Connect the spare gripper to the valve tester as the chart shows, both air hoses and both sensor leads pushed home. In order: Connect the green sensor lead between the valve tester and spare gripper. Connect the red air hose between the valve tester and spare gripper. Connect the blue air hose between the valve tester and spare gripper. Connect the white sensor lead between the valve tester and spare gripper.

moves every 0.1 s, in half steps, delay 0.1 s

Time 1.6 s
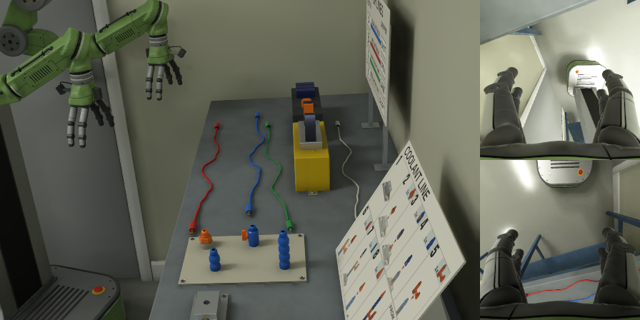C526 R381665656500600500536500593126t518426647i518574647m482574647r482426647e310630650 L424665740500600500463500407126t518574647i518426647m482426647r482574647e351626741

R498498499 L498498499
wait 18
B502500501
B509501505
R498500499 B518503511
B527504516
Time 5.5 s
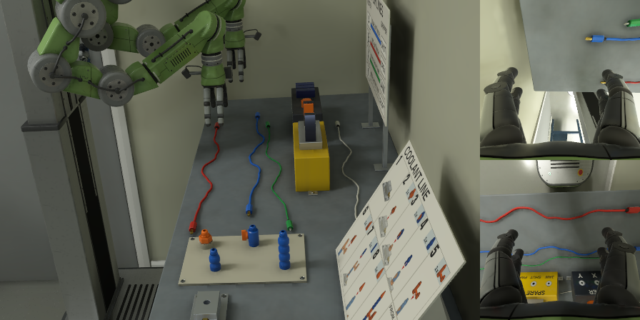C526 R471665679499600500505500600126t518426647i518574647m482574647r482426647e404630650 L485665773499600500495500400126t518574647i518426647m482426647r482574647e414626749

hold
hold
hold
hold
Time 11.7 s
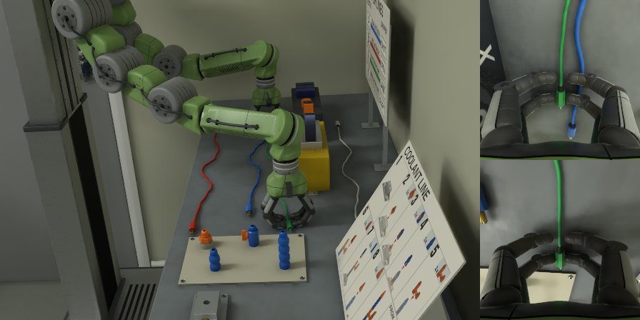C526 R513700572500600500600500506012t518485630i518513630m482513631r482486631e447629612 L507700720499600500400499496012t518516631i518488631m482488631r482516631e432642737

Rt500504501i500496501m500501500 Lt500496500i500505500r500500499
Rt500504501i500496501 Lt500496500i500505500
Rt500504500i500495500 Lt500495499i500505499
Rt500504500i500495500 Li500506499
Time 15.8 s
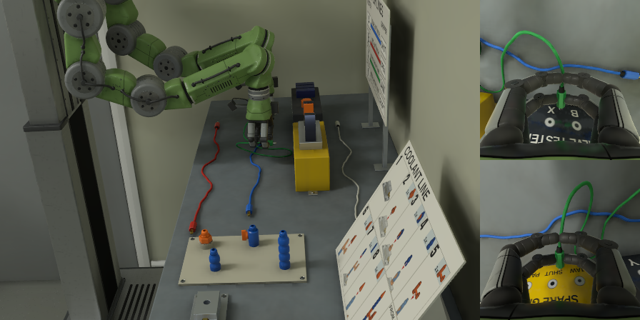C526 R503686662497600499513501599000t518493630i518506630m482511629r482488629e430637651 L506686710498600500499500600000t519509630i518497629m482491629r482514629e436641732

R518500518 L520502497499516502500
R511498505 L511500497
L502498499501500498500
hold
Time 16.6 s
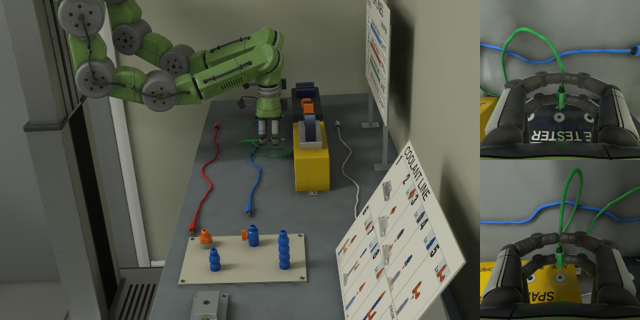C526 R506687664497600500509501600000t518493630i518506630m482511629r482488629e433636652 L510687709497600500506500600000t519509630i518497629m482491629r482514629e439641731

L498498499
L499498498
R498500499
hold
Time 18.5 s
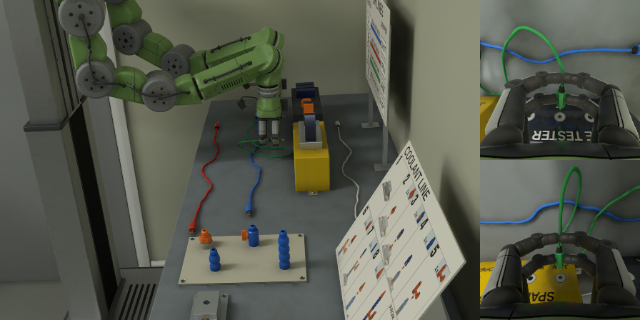C526 R506687664497600500509501600000t518493630i518505630m482511629r482488629e433636652 L510687709498600500506500600000t519509630i518498629m482491629r482514629e439640731

hold
hold
hold
Ri500479484
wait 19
R505498497501498498500 L504496499
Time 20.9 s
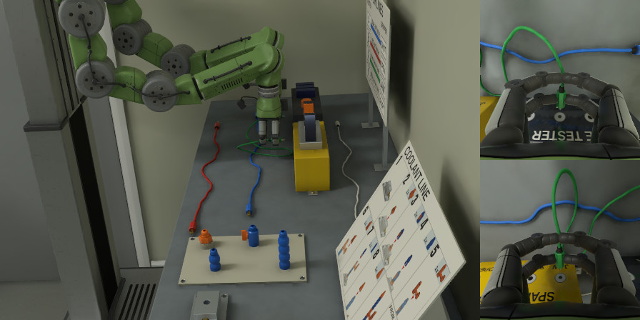C526 R506687664497600500509501600000t518493629i518504630m482511629r482488629e433636652 L510687709498600500506500600000t519508630i518498629m482491629r482514629e439640731

R513496498501496498500 L511494499500498500500
R518494497502496501500 L515494498500496500500
R518494497 L515496498500496500500i500521484
R513500498500498500500 L511500497
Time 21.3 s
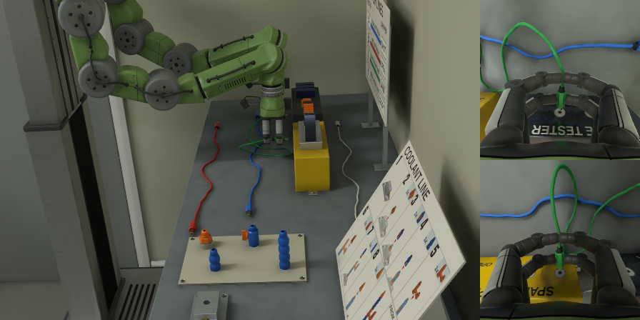C526 R510686664497600501506500600000t518493629i518504630m482511629r482488629e436635652 L513686709497600500504500600000t519508630i518498629m482491629r482514629e442639731

R509504498 L509504498
R506506500501500498500 L504506499
R506504500 L504504499
R504504499 L506504500
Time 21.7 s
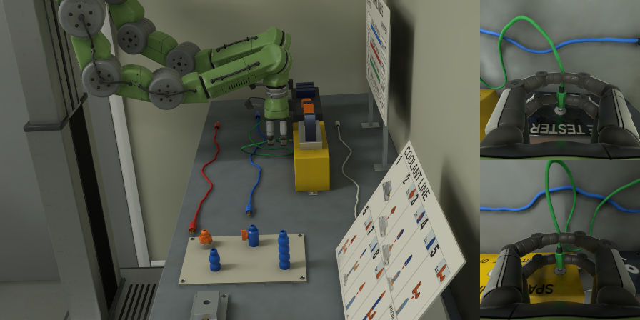C526 R512688663498600501506500600000t518493629i518504629m482511629r482488629e438635652 L515688708497600500504500600000t519509630i518498629m482491629r482514629e443639730

R506502500 L506502500
R511498499 L510500501
R515496498 L515498500
R521498500 L519498499
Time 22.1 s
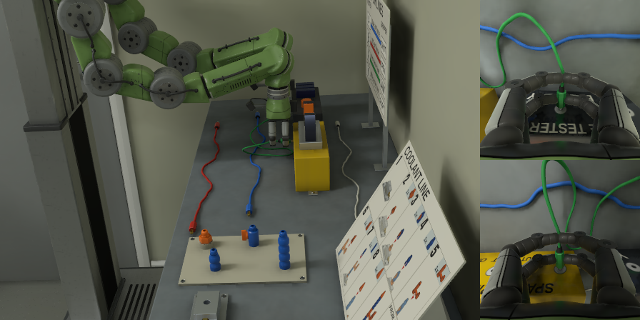C526 R513688663498600501506499600000t518493630i518504629m482511629r482488629e439634652 L516688708497600500504500600000t519509630i518497630m482491629r482514629e445638730

R523498499 L523498499
R521498498 L521498500
hold
R502498499 L502498501
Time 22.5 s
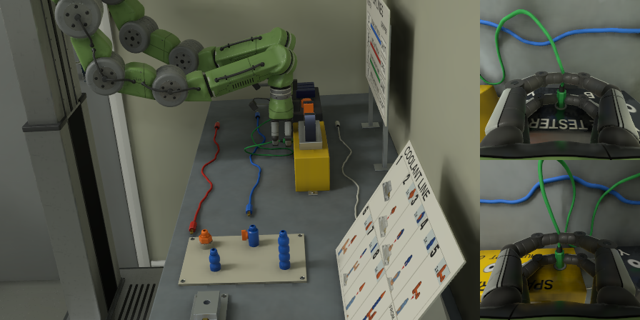C526 R515688663498600501506499600000t518493630i518504629m482511629r482488629e441634652 L518688708498600500504500600000t519509630i518498630m482491629r482514629e447637729

R494496500t500514490 L494498500
R494498500 L494498500
hold
R496496501
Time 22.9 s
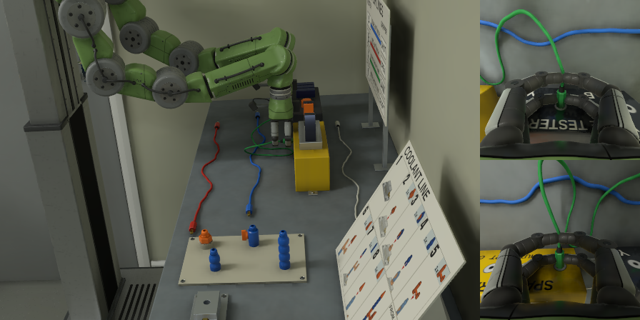C526 R515688663498600501506499600000t518493630i518504629m482511629r482488629e440634652 L518688708498600500504500600000t519509630i518497630m482491629r482514629e446638730

L496498501
hold
hold
R494496500
hold
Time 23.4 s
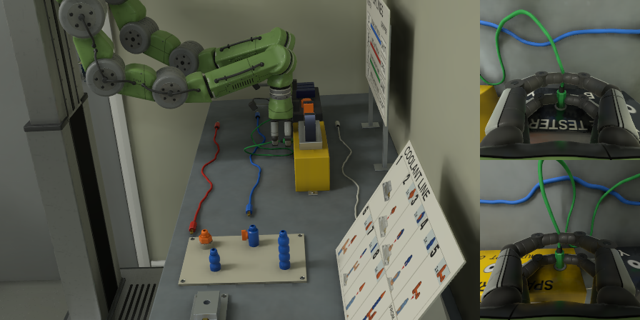C526 R515688663498600501506500600000t518493630i518504629m482511629r482488629e440634652 L518688708497600500504500600000t519509630i518497630m482491629r482514629e445638730

hold
R496496501
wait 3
R496498501
Rt500510493i500485489m500484490r500517490 Lt500490492i500515488m500517489r500482490
Rt500499498i500499497m500495497r500507497 Lt500499498i500501496m500505496r500492497
Rt500490501i500511501m500505501r500497501 Lt500508500i500487500m500494500r500502501
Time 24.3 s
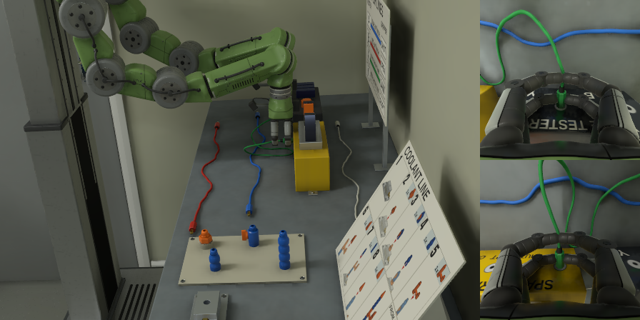C526 R515688663498600501506500600000t518493630i518504629m482511629r482487629e440634652 L518688708497600500504500600000t519509630i518497629m482490630r482514629e445638730

Rt500488501i500515501m500507501r500494501 Lt500509501i500484501m500491501r500504502
Rt500488502i500516502m500507501r500494501 Lt499510501i500484501m500491501r500505501
Rt500495501i500509501m500505501r500495501 Lt500505501i500492501m500494501r500504501
Rt500499500i500502500m500502500r500499500 Lt500501500i500498500m500498500r500502500
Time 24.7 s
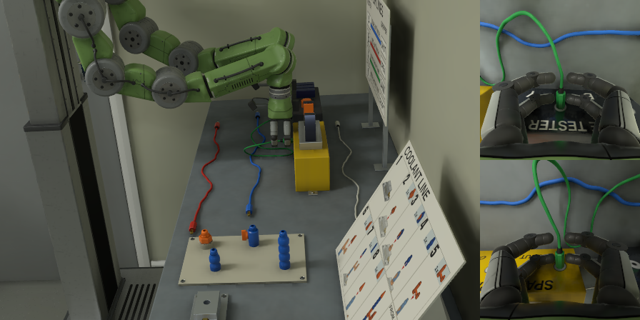C526 R514687663498600501506499600021t518481631i518518630m482518630r482482630e440634652 L517688708497600500504500600020t518518630i518482630m482482630r482518630e445638730

R498498499t500501500i500499500 Lm500501500r500499500
R492478500m500499500 L496482501i500501501r500499500
R482454499t500501500 L491462502
R455448484499510498500 L470454504501494498500
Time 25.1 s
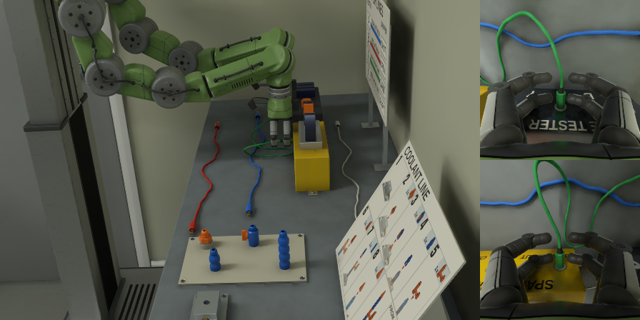C526 R513683663498600501506499600021t518482631i518519630m482518630r482482630e438633652 L517684708498600500504500600021t519518630i518481631m482482630r482518630e445637730

R427462464499522496500t500498500i500502500m500502500r500498500 L444458506501488496500t500502500i500498500m500498500r500502500
R416480439499534498500t500496500i500504500m500504500r500496500 L426470511501474496500t500504500i500496500m500496500r500504500
R419492422500542500500 L420484516501460498500
R428500412499548502500i500502500 L425498519499452502500t500502500i500498500
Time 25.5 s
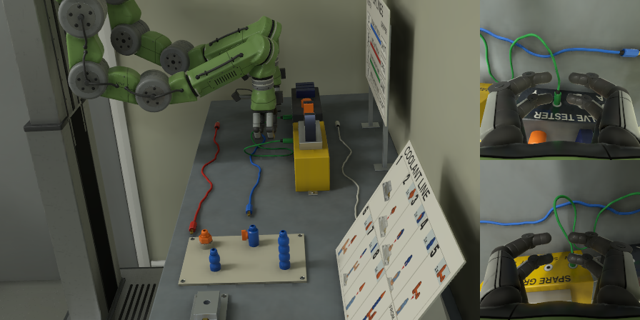C526 R498678652501600501527499596027t518479631i518521631m482521630r482479630e423637647 L503678711501600500486500599027t519522630i518479631m482479630r482521631e432638733

R436506408499550502500r500499500 L434504520499450502500
R443510406499548504500 L442510518499448502500
R445514404499548504500 L445512517499448502500
R455514399499548502500 L447514516501448502500
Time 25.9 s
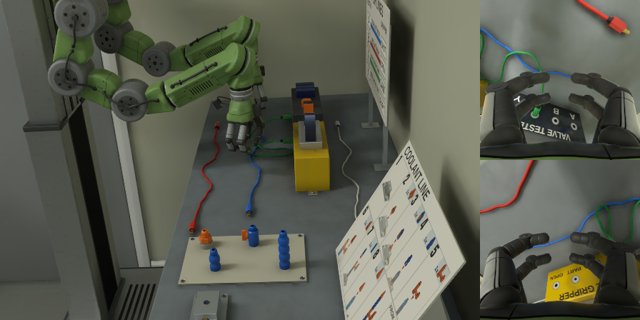C526 R486680633501600501558499581028t518478631i518522631m482522630r482478631e412640642 L491679714501600499451501587028t519522630i518478631m482478630r482522631e420638737

R464516395498550501500 L449514516501450502500
R467516392498550501500 L452518515499450502500
R464518391498548501500 L455518518499450502500
R455518391499548502500e490508478 L457520518500450500500
